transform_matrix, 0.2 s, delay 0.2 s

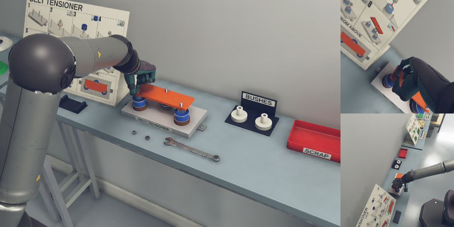R 620 77 960, -1 -1 -100, 98 21 -1, 1, tips 17 34 106, 21 57 108, 6 43 64, -10 41 57, -21 41 52. Base. Camera -100 -523 1641, 64 43 -64, 52 -85 -6
matrix: -0.205 0.979 -0.012 0.620 0.979 0.205 -0.014 0.077 -0.012 -0.015 -1.000 0.960; gripper: 0.001; thumb: 0.017 0.034 0.106; index: 0.021 0.057 0.108; middle: 0.006 0.043 0.064; ring: -0.010 0.041 0.057; little: -0.021 0.041 0.052
base: 0.000 0.000 0.000

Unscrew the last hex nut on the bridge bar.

matrix: -0.894 0.448 -0.001 0.622 0.448 0.894 -0.005 0.077 -0.001 -0.005 -1.000 0.959; thumb: 0.020 0.044 0.101; index: 0.021 0.047 0.103; middle: 0.006 0.045 0.063; ring: -0.010 0.043 0.056; little: -0.022 0.042 0.051
